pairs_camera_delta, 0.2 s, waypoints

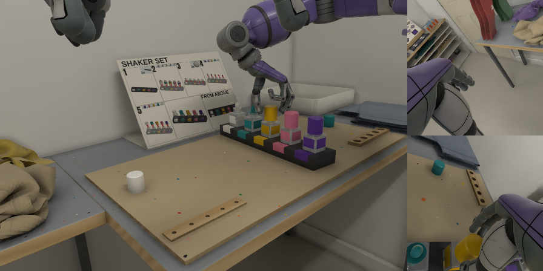R 188 -75 870, 5 96 29, 100 -5 -1, 46, tips 15 16 125, 24 77 126, 7 77 126, -10 40 66. L -6 -68 175, 5 95 29, 99 -9 12, 96, tips 15 12 123, 21 -106 124, 4 -106 125, -13 -107 122. Base. Camera 318, -5 -95 -30

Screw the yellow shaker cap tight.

R: position x=+0 y=+0 z=+0 rotation rx=-1.1 ry=-26.5 rz=-8.1 grip=+1 thumb thumb_x=+0 thumb_y=+0 thumb_z=+0 index index_x=+0 index_y=+1 index_z=+0 middle middle_x=+0 middle_y=+0 middle_z=+0 ring ring_x=+0 ring_y=+0 ring_z=-1 | L: position x=+0 y=+0 z=+0 | base forward=+0 left=+0 turn_left=+0.0
